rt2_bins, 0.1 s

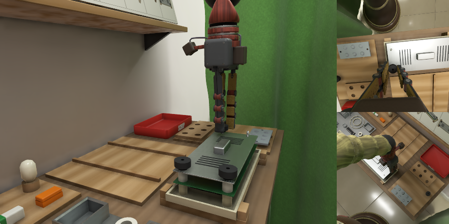R 496 -248 910, -1 0 -100, 66 75 -1, 25. Camera 705 248 1056, -16 -96 -22, -98 18 -3

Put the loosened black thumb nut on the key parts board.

0 128 128 128 128 128 128 213
